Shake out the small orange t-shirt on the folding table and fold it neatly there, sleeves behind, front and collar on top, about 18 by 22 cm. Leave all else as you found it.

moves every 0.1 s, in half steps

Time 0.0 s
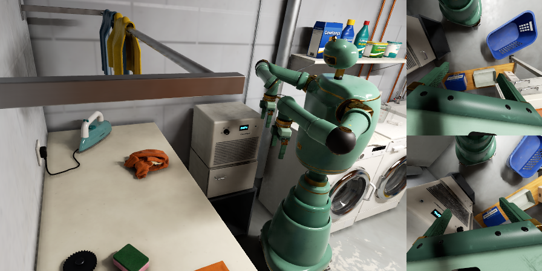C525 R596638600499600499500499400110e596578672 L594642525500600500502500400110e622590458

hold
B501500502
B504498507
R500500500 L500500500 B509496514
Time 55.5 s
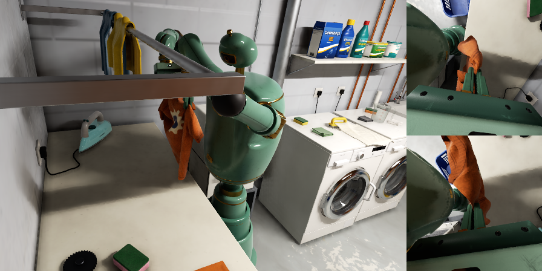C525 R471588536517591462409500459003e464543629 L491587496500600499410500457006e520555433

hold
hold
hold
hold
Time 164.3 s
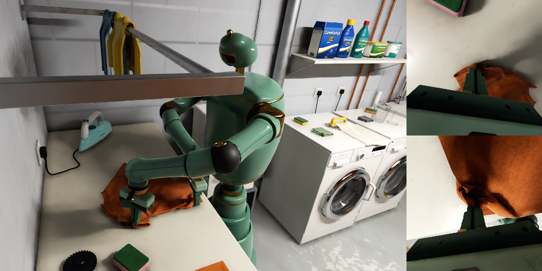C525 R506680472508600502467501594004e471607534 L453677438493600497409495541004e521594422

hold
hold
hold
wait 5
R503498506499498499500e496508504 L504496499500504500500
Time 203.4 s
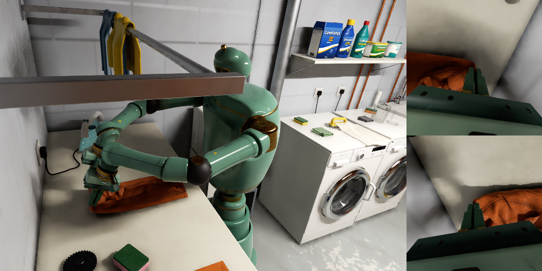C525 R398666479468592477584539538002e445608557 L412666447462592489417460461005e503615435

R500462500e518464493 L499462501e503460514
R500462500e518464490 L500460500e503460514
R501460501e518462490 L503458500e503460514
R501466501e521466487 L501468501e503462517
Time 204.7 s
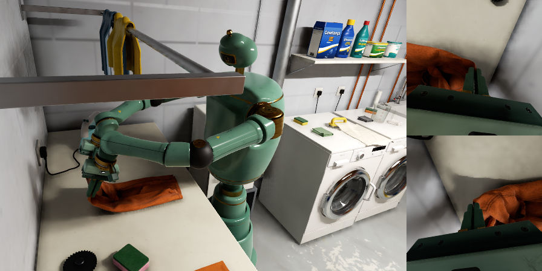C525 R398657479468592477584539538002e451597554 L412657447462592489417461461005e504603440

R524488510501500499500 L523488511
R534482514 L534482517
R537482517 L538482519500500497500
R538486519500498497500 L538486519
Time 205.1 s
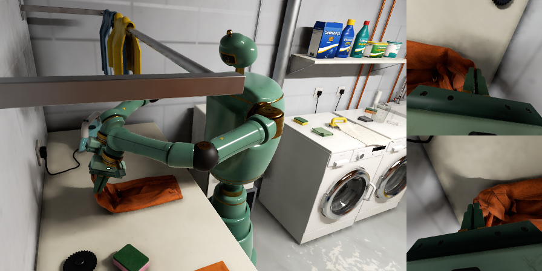C525 R404654481468592477584538538002e447594560 L418654450462592488417461461005e508602435

R540488517501498496500 L538488519
R540492517 L540490520501500499500
R540492517501500499500 L542494520
R542494520 L542496520501502496500
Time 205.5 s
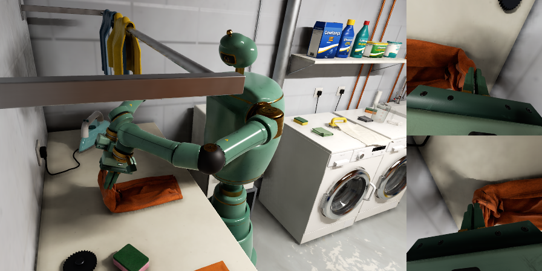C525 R411652485470593478584537539002e444591567 L425652454463592488416461461005e512601430

R544494521503500497500 L542496520
R545496520501498496500 L542496520
R547498521 L544498519500502497500
R547498521503498497500 L545500520501502496500
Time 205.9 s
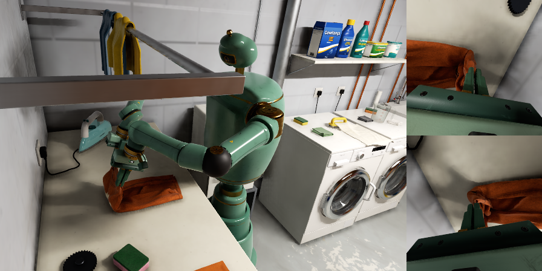C525 R420651489472593478585535540002e442589573 L434651458464593489415463462005e517600426

R545498523 L544498521
R544498521 L544500521
R544498521500498497500 L544500521501502496500
R545500520501498496500 L545500520
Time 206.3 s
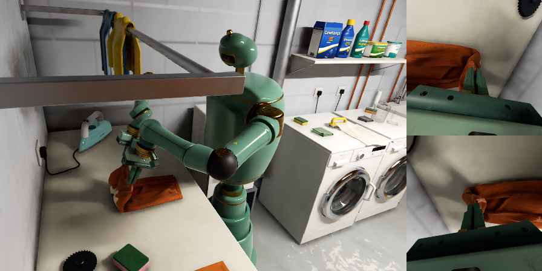C525 R430651494473594479585534541002e441588577 L443651463466593490415465462005e520600423

R544502519 L545502520
R544506519500498497500 L545504520503502497500
R545508520500498497500 L547506521
R545508523 L545506523
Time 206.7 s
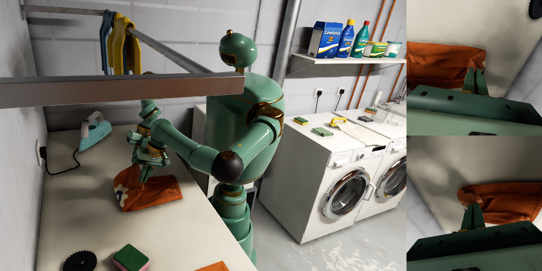C525 R441652499475594478585532542002e440588580 L454652468467594492413467463005e524601420

R545508523500498497500 L545508520501502499500
R545510520501498496500 L547510519503502497500
R544512519 L545512517501502496500
R547514519503498497500 L545514517
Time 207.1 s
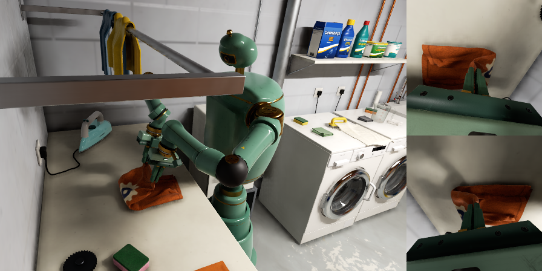C525 R450655503477595479585530543002e440589581 L464655472468595493413468463005e528603419

R548514520 L545516520501500496500
R548516517e501502493 L545516520501500496500
R545516517501500499500 L542516520500502497500
R541516519503498497500 L541516519500502497500e504504499
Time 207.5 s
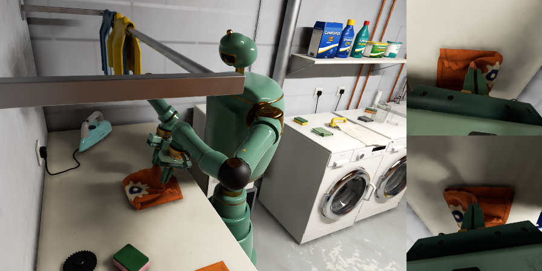C525 R460658507478595480585529544002e440590580 L474658476470595494412470464005e530605418

R538518519 L538518519e503502497
R535518519500498497500 L535518519501502499500e504508499
R534518517500498497500 L535518519501502496500e504514501
R532518516503498497500 L534518517e503516503
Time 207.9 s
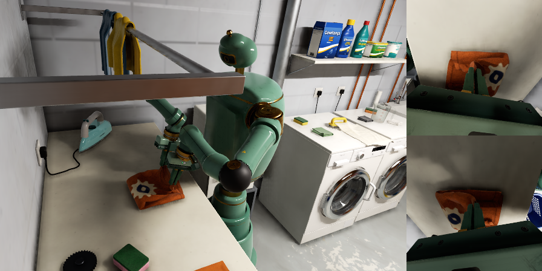C525 R467662511480596480585527545002e440593580 L481662479471596495411471464005e531607418

R532518513 L531518514500502497500e503512503
R531520511501498499500 L527522513e503512500
R528522511 L524522513500502500500
R521518510 L520516511
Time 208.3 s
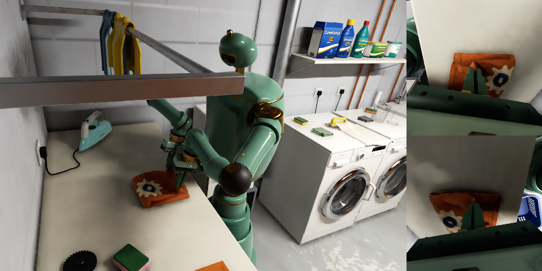C525 R474667514481596481585525546002e441596578 L488667483473596495410473465005e531610418

R510508504
hold
L500500500
hold
R506498503500498500500 L507500501501502499500
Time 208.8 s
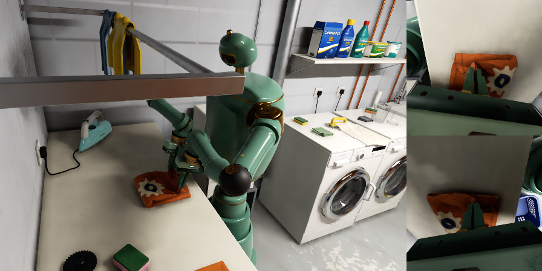C525 R476668514482596481585525546002e441597577 L489668483473596495410473466005e531610418

R516500507 L517500503500502497500
R523502509501498499500e503512494 L524502504500502497500
R525502509503498500500e504518490 L524504507
R524504507501498501500e503518492 L520506506500502500500
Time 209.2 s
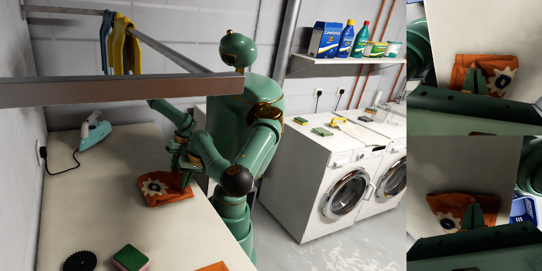C525 R480668516482597482584525548002e441599576 L493668484474596496409474467005e532611418

R521506507500498500500e503516494 L517506506499504499500
R518506507501496499500e503514497 L514506506
R516508507e503514497 L513508507
R514510506500498500500e503514497 L513512504501502499500e500498500
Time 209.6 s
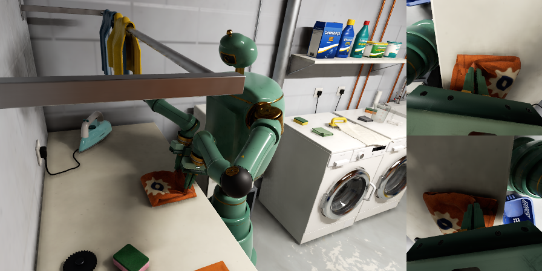C525 R484670517483597482583524550002e442602575 L496670486474597496409474468005e532612418

R514512506500498500500e503514497 L513514504501504499500e496490499
R511514506e503514497 L511514503e493488501
R510516504501496499500e504516499 L508516503499502499500e492490503
R507512504 L506514503e493494501
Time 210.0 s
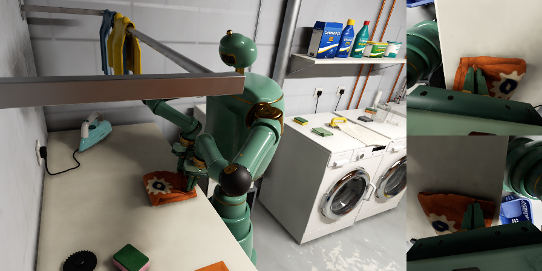C525 R486673518483597482583524551002e443606575 L498673486475597496408475470005e531610418

R503506503 Le497496500
hold
hold
hold
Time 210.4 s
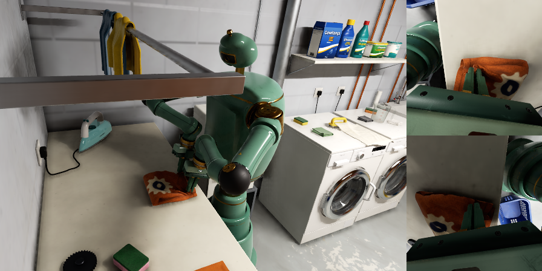C525 R486674519484597482582524552002e443606575 L498674486475597496408475471005e530609419

R503500500500500500515 L501500501501502499515
R503500500501500501511 L503500503501502499508
R501498501 L504500501
R501496501500498500503 L504498501500500500508
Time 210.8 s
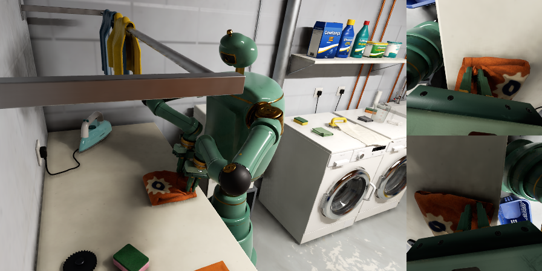C525 R487674519483597482582524552013e443606574 L499674487476597497407476471013e531610418

L503498503500500497500
R501498501501500499509 L503498503500500497513
R501498501501498499500 L503496500
R501496501500498497509 L503496500501500499510
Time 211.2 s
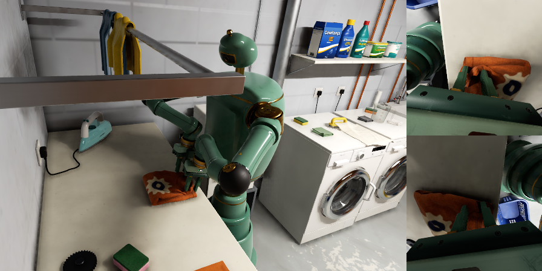C525 R487673519484597483581523553039e443606574 L499674487477597497407477471039e530609419

R501496501500498497500 L504496501503500497500
R501496501503498497507 L503496503501500496506
R503494500503498497500 L501494501
R503492500 L501494501501500499500
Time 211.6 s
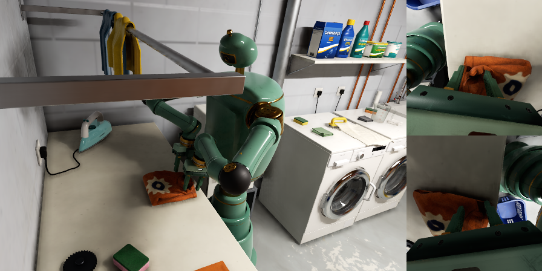C525 R487672519487598484581520555045e443606575 L500673487479598498407480471045e531609418

R501492501501498496500 L503492500501500496500
R501488501501498496504 L503488500503500494504
R500484503503498497500 L500482500503500494500
R500480503503498497500 L501476499503500494500
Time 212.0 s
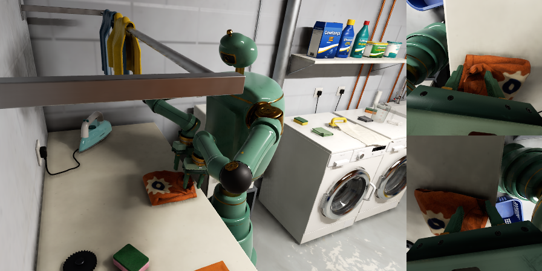C525 R487669519489598485581517556049e442604576 L500670487483599500406484471049e531608418

R500476500501498496500 L501474499503500494500
R499472501501500496500 L499474499503500494500
R496470501503500494500 L497472497503500494500
R493470501503500494500 L499468496501500496500
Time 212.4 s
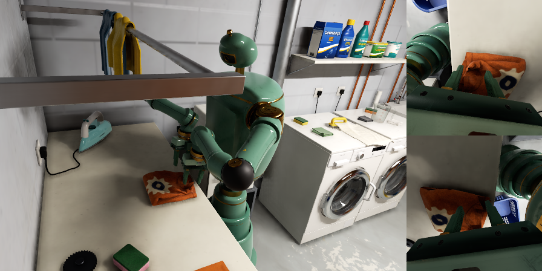C525 R487663519493599487581513557049e441601578 L500664486487599502405488470049e532604417

R489466500503500494500 L496466493501502496500
R486464500503500494500 L496464490501500496500
R483460500503500494500 L493458487501500496500
R483458500503500494500 L492458489501500496500
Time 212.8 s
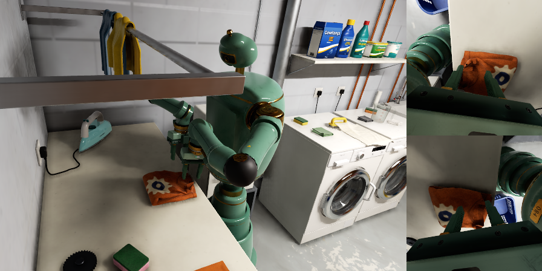C525 R483655519498599488582509557049e440597581 L499655484490599504405492470049e533599415

R489472500 L494474494
hold
hold
R500500500
L501500501500502500496
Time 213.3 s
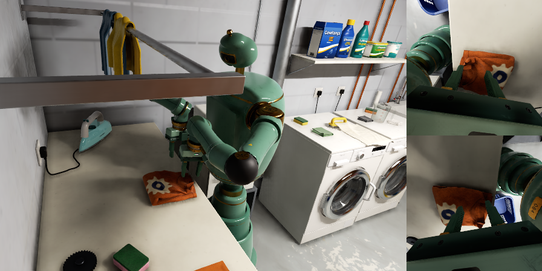C525 R482653519498599489582508557049e440595582 L498653484491599504405492471049e533597415

L501500501499512499500
L501500501497524500496e493486504
L500502503497528500500
L501502504499530499496
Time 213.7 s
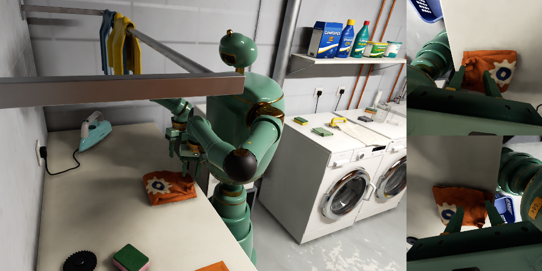C525 R482653519498599489582508557049e440595582 L498654484492600504401493487037e532595415

L501504504497530497500
L500504503497530500496
L499504504497530500500
L500504506499530499495
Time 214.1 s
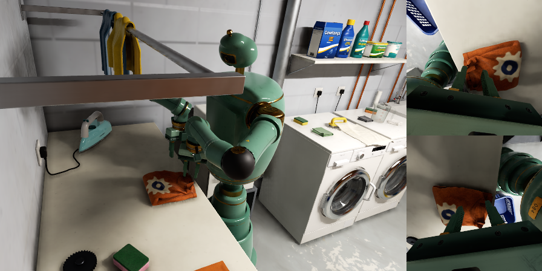C525 R482653519498599489582508557049e440595582 L498655485494600503401494511028e530594416

L503506506499530499500
L503506506499528499496
L501506504499528499500
L501508504497530500497
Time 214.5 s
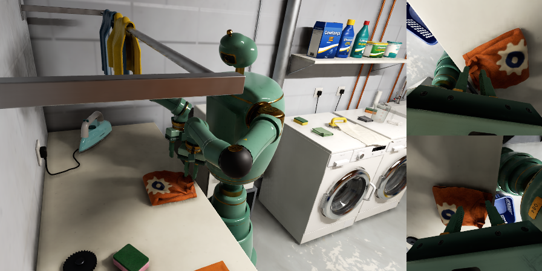C525 R482653519498599489582508557049e440595582 L499656486496600503406495532021e529594417

L500508506497530500500
L500506506499530499496
L500506506499530499500
L501508504499532499495
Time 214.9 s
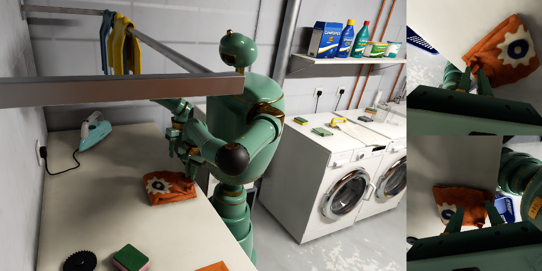C525 R482653519498599489582508557049e440595582 L499658487497600503416496554012e527593418

L501512504497534497500
L501512507496534499497
L500512508497534500500e483490511
L500514508499534499500
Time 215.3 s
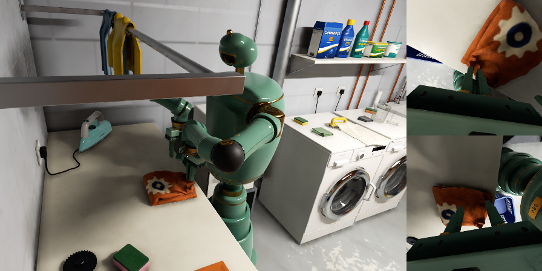C525 R482653519498599489582508557049e440595582 L499661488499600501430498572009e523592420

L503516506499532499500
L503516506499530499500
L501516504499524499500
L500516503500518500503
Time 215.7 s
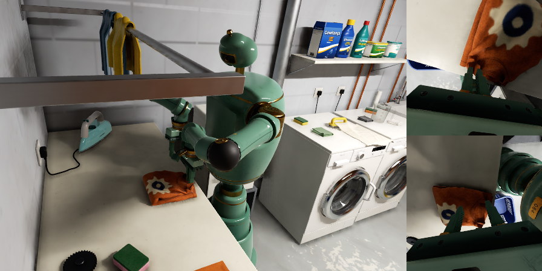C525 R482653519498599489582508557049e440595582 L499665489500600500449500586009e521592422

L501518501500512500503
L503520500500508500495
L501522501500506500500
L501524501500506500500
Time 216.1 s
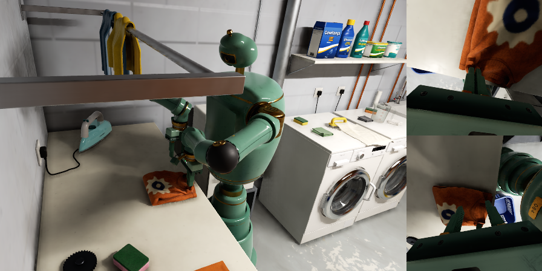C525 R482653519498599489582508557049e440595582 L500670489501600500455500589003e520594422

L503526500
L503526500500504500500
L501524499501504501497
L501522499
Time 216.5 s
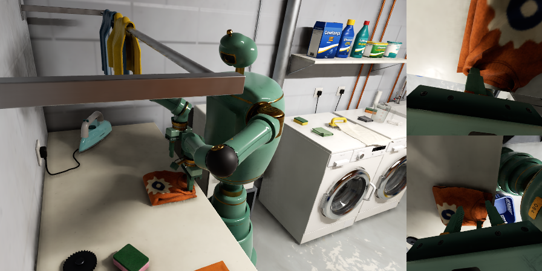C525 R482653519498599489582508557049e440595582 L500675488500600501457500591000e520597423

L503514500500500500506
L501506501
hold
hold
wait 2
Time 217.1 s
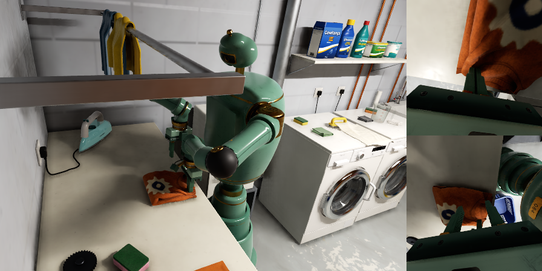C525 R482653519498599489582508557049e440595582 L500677488501600500457500591002e520599423

L500500500499498501505
L500502500499498501506
hold
L501502501500500500504
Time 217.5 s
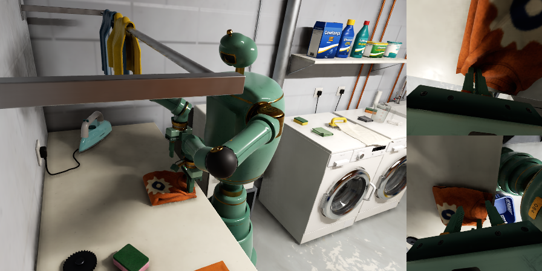C525 R482653519498599489582508557049e440595582 L500677488500600500457500590009e520599423

hold
L501500499500500500504
hold
L501500499500500500504
